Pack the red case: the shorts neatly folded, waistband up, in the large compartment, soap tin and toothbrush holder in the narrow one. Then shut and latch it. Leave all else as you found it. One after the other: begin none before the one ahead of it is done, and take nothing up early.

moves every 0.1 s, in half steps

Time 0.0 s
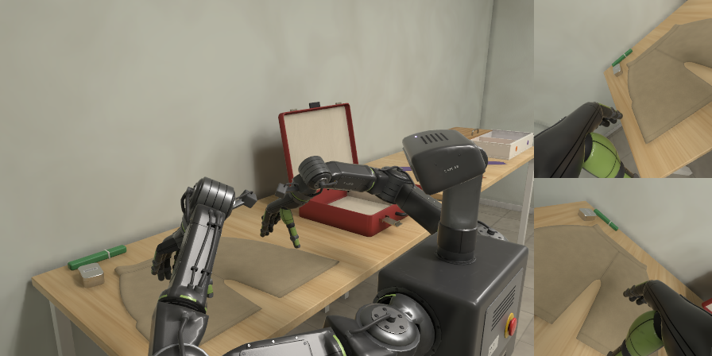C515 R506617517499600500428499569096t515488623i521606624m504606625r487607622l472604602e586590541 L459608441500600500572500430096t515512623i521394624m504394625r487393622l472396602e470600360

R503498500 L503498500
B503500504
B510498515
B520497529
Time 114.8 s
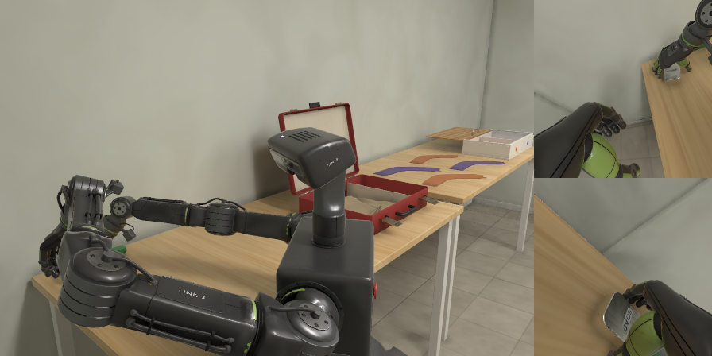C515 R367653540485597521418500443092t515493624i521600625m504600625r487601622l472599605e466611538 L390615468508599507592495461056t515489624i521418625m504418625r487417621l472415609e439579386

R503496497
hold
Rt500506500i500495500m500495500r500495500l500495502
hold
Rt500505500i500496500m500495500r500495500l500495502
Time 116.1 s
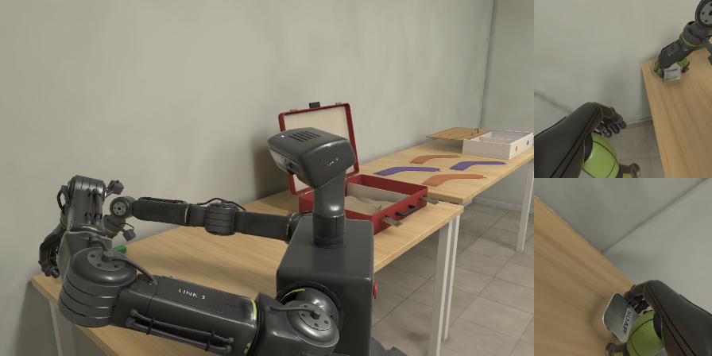C515 R367652540485597521418500442060t515510624i521586626m504584625r488584622l473584610e466611538 L390615468508599507592495461056t515489624i521418625m504418625r487417621l472415609e439579386

Rt500505500i500496500m500501500r500495500
Rt500504500i500495500r500495500
Rt500499500i500495500r500495500
Rt500504500i500498500m500498500r500499500
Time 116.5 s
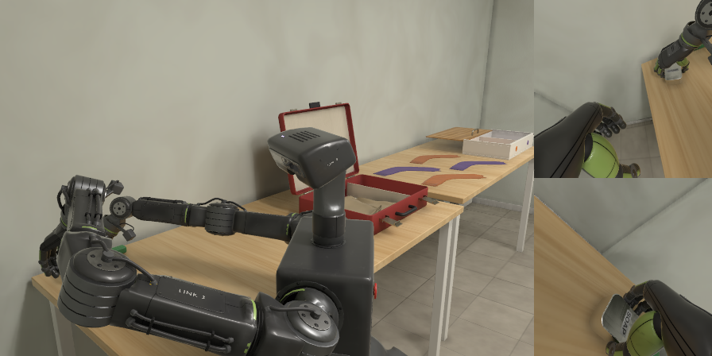C515 R367652540485597521418500442058t515511624i521582626m504586625r487580622l472590609e466611538 L390615468508599507592495461056t515489624i521418625m504418625r487417621l472415609e439579386

Rt501516498i500495499m500494499r500499500
Rt502526496i500490499m500492499r500498500l500499500
Rt501527495i500488499m500493499r500496499
Rt501526495i500485498m500492499
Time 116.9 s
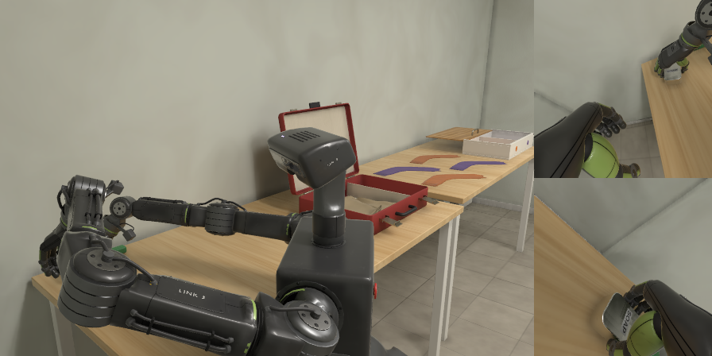C515 R367653540485597521418500442053t516515624i521583625m504582625r487581622l472589609e466611538 L390615468508599507592495461056t515489624i521418625m504418625r487417621l472415609e439579386

Ri500484498l500498501
hold
hold
Rl500501500
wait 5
Rt500526494r501496500
hold
hold
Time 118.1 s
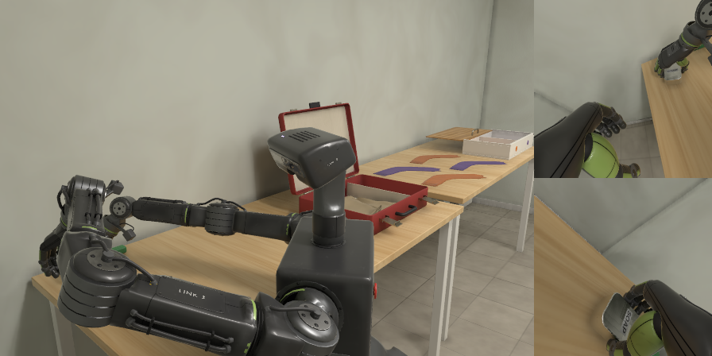C515 R367653540485597521418500442052t516515624i521582625m504582625r488581622l472588610e466611538 L390615468508599507592495461056t515489624i521418625m504418625r487417621l472415609e439579386

R504482499
R506466497
R509454497e501472501
R511454498
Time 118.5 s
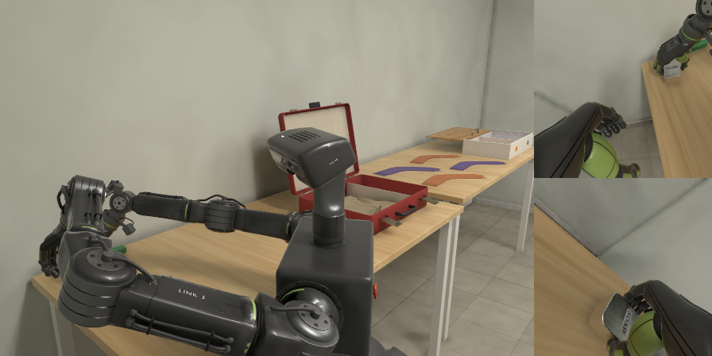C515 R367647540485597521418500442052t516515624i521582625m504582625r488581622l472588610e467608539 L390615468508599507592495461056t515489624i521418625m504418625r487417621l472415609e439578386

R516452496
R521458494
R524462494
R524470494
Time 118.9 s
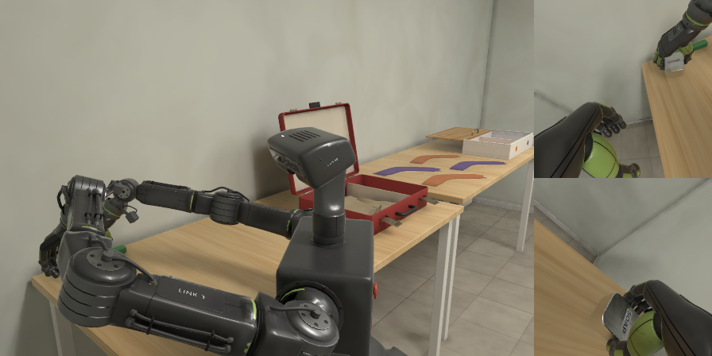C515 R371638539485596522418500443052t516515624i521582625m504582625r488581622l472588610e470605544 L390615468508599507592495461056t515489624i521418625m504418625r487417621l472415609e439578386

R517482495
hold
Rt499526495
hold
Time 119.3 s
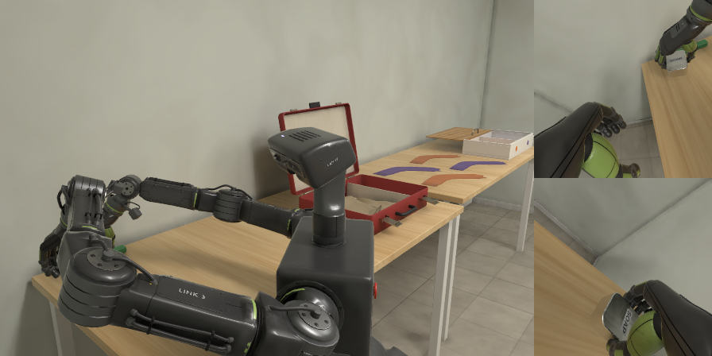C515 R373636539485596522418500442052t516515624i521582625m504582625r488581622l472588610e472605546 L390615468508599507592495461056t515489624i521418625m504418625r487417621l472415609e439578386

hold
hold
R513488496500508500500 L506498489
R523480492500516500500 L508498479499498501500
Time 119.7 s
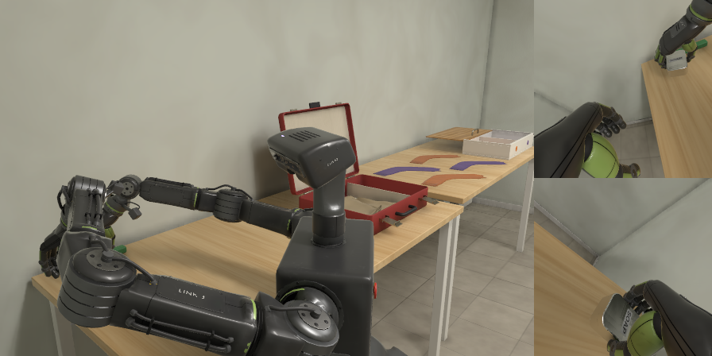C515 R374636539486597522417500444052t514514624i521582625m504582625r488581622l472588610e472604548 L390615467508599507592495461056t515489624i521418625m504418625r487417621l472415609e439579385

R529474490500518500500 L510496472
R532474490500518500500 L511496468499496501500
R533478488500518500500e523484525 L513496464499496501500
R534480487500518500500 L511498462499496501500
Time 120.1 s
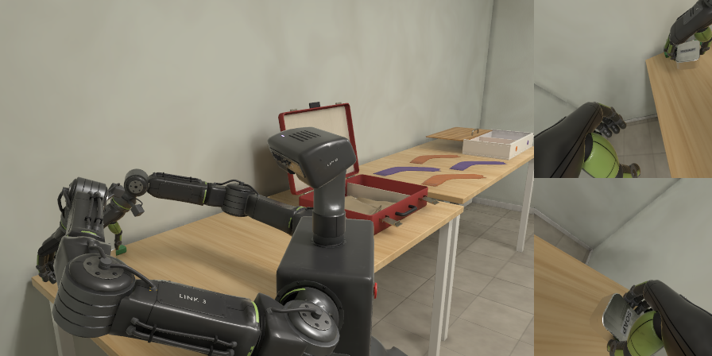C515 R380631537489597524410500457052t514514624i521582625m504582625r488581622l472588610e478602554 L392614461507600506593496463056t515489624i521418625m504418625r487417621l472415609e441578378

R537478487500518500500 L511498459499496501500
R540480487499518499500 L514498457499496501500
R542480486499518499500 L514496454497496503500
R542480483500518500500 L514496454
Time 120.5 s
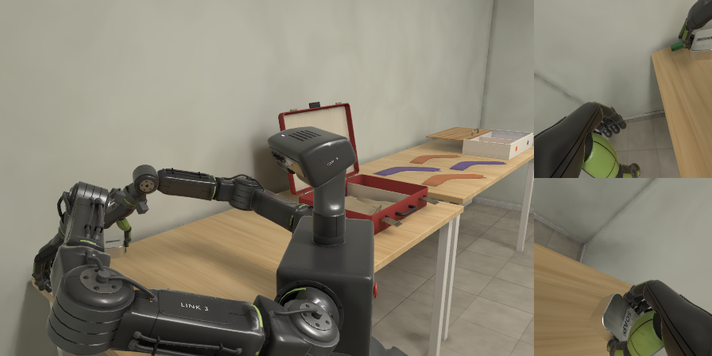C515 R389627534492597524405500470052t514514624i521582625m504582625r488581622l472588610e483599559 L395614451505600505594497466056t515489624i521418625m504418625r487417621l472415609e443578370

R543482485500518500500 L514498454499496501500
R543484485501518499500 L514498454499496501500
R544486483501518499500 L514498454497496503500e520500463
R544488483500518500500t502526495e514484509 L516496452497496503500e521498464
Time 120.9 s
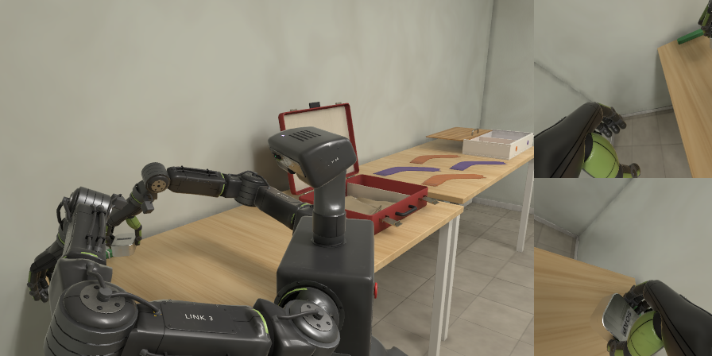C515 R398624531495596526401500484052t514514624i521582625m504582625r488581622l472588610e486597562 L397614441503600504595498469056t515489624i521418625m504418625r487417621l472415609e447579361

R544488483499518499500 L516496452499496501500e520502465
R542488483499518499500 L514498454499496501500
R542490483500518500500 L513498455499496501500
R542492483500518500500 L513498458497496503500
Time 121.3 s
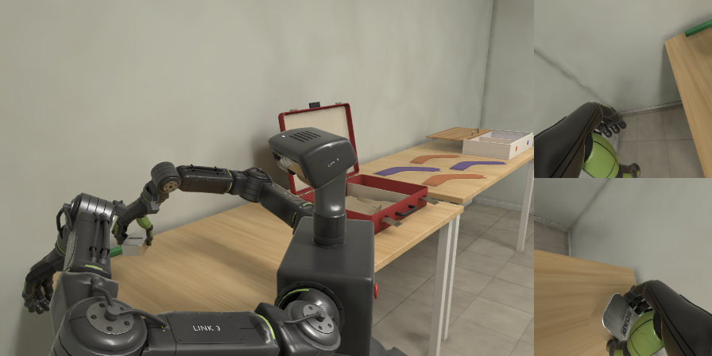C515 R407622527499597526400499498052t515514624i521582625m504582625r488581622l472588610e489594563 L400614431502600503596499472056t515489624i521418625m504418625r487417621l472415609e451580353

R540492484501518499500 L513496461496496501500
R539492486501518499500 L513496464497496500500
R537494484500518500500 L513496466499496501500
R536494486499518499500 L511498468
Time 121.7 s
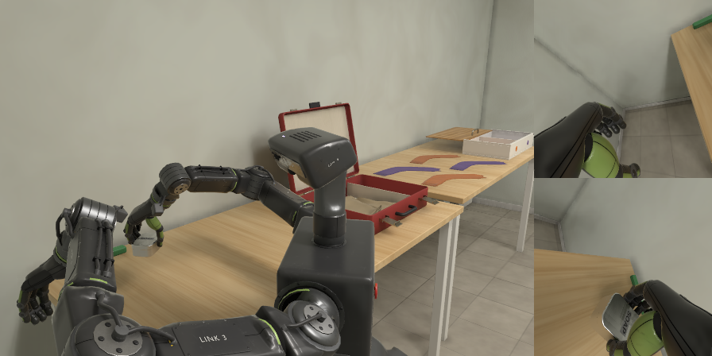C515 R415622524502597526401499510052t515514624i521582625m504582625r488581622l472588610e490593564 L403614423501600501597499475056t515489624i521418625m504418625r487417621l472415609e455582347

R533494488499518499500 L510498472499498501500
R527496488501516499500 L508498479
R517496492501510499500 L506498489
R507498499500504500500
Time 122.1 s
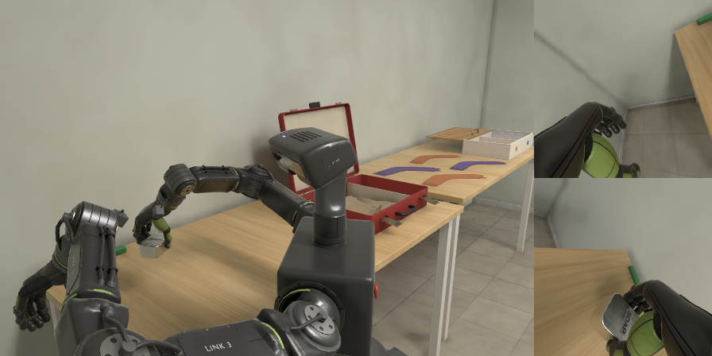C515 R422621521506597525403500523052t515514624i521582625m504582625r488581622l472588610e489591563 L404614418500600500597500476056t515489624i521418625m504418625r487417621l472415609e457584343

hold
R501498501
hold
L501498499
hold
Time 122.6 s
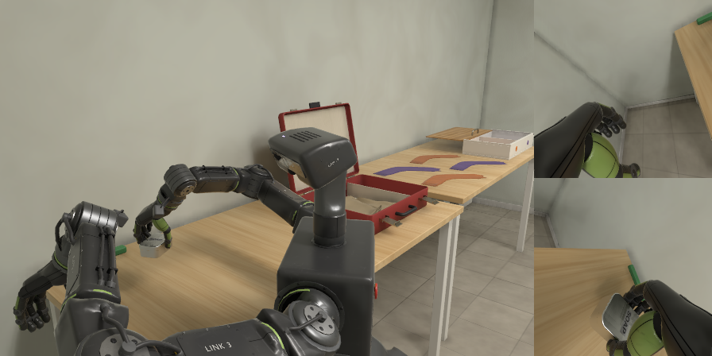C515 R422621521506597525403500524052t515514624i521582625m504582625r488581622l472588610e489592563 L404614418500600500597500476056t515489624i521418625m504418625r487417621l472415609e457584343

hold
hold
B500499500
B498495498
B496490496
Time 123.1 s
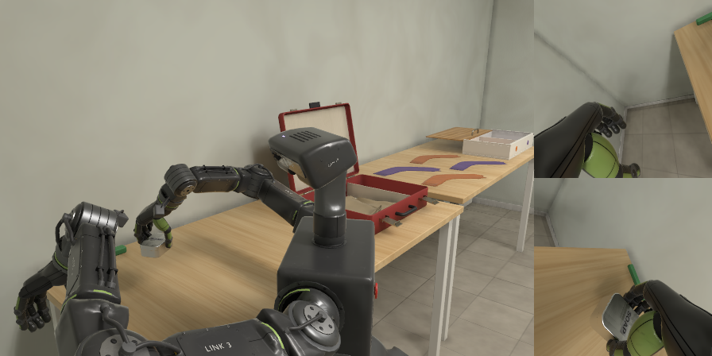C515 R422621523506596525403500524052t515514624i521582625m504582625r488581622l472588610e490591563 L404614419500600501597500476056t515489624i521418625m504418625r487417621l472415609e458584344

R504498504 B494485494
B493480493
B491475491
B489471489
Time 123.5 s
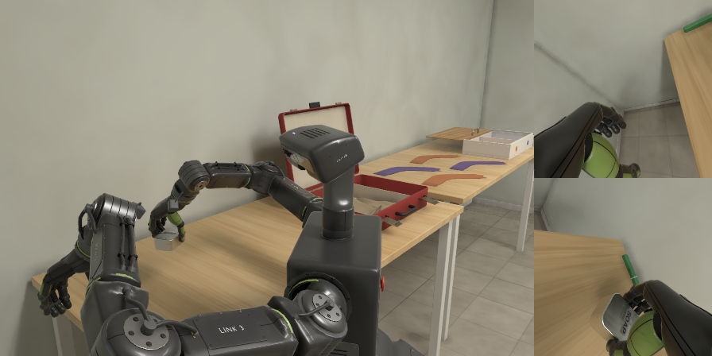C515 R429621532507597525403500526052t515514624i521582625m504582625r488581622l472588610e498592572 L409614429500600500597500474056t515489624i521418625m504418625r487417621l472415609e461584353

B487467487
B485462485
B484458484
Rt500526495m501493499r500496499 B482454482
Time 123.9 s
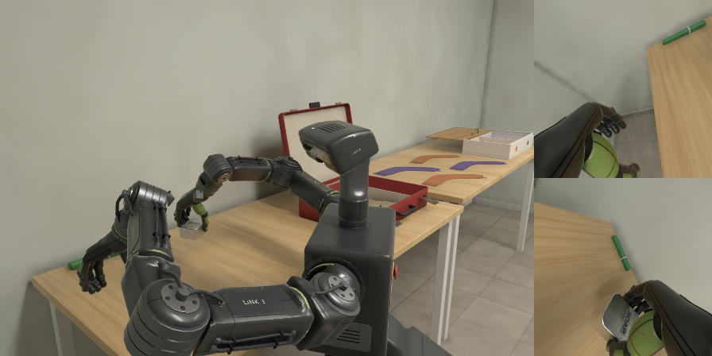C515 R445621554508597525405500531052t515514624i521582625m504582625r488581622l472588610e513592588 L420614452500600500595500469056t515489624i521418625m504418625r487417621l472415609e467584371

B481450481
B479447480
B478445479
B477441477
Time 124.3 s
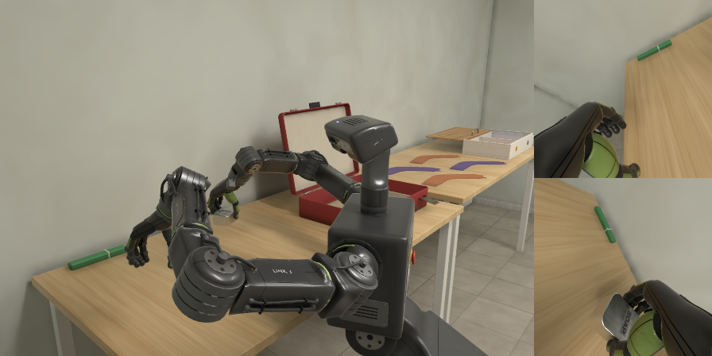C515 R467621580510597524407500537052t515514624i521582625m505582625r488581621l472588610e537592609 L436614480500600500593500463056t515489624i521418625m504418625r487417621l472415609e477584396

B476439476
B475437476
B475436475
B474434475
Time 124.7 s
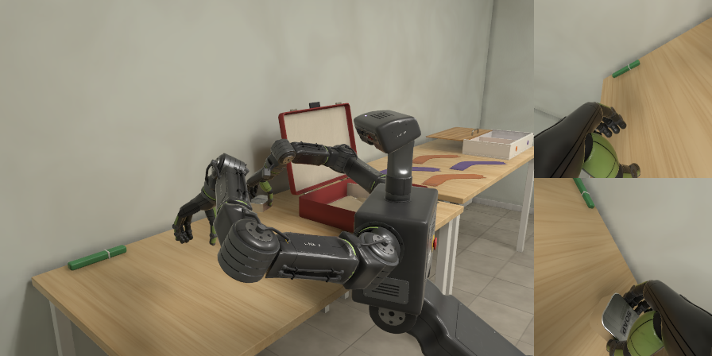C515 R496621610511597523410500544052t515514624i521582625m505582625r488581621l472588610e566592633 L456614512500600500590500456056t515489624i521418625m504418625r487417621l472415609e491584424

B473433474
B473432474
B473432474
B473432474
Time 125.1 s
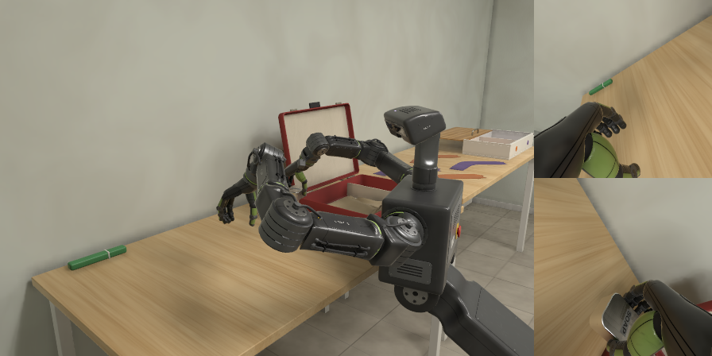C515 R528621639513597522414500551052t515514624i521582625m505582625r488581621l472588610e600592656 L481614545500600500586500449056t515489624i521418625m504418625r487417621l472415609e508584454

B474433474
B474434475
B474434475
B475437475
